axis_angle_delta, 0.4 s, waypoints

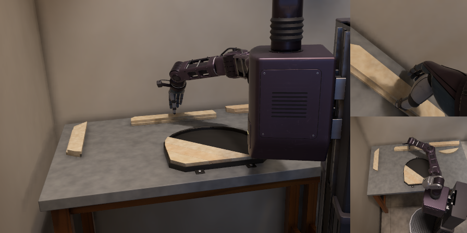R 450 -665 50, 5 1 -100, 33 -95 0, 62, tips 13 2 105, 18 77 105, 4 76 105, -10 77 102, -23 78 91. Base. Camera 104 821 527, 21 -92 -32, -98 -21 -5

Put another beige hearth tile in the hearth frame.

position: 0.2 0.1 -2.6; rotation: 0.77 0.05 -0.63 0.3; gripper: 6.2; thumb: 0.0 0.0 0.0; index: 0.0 0.0 0.0; middle: 0.0 0.0 0.0; ring: 0.0 0.0 0.0; little: 0.0 0.0 0.0
base: 0.0 0.0 0.0
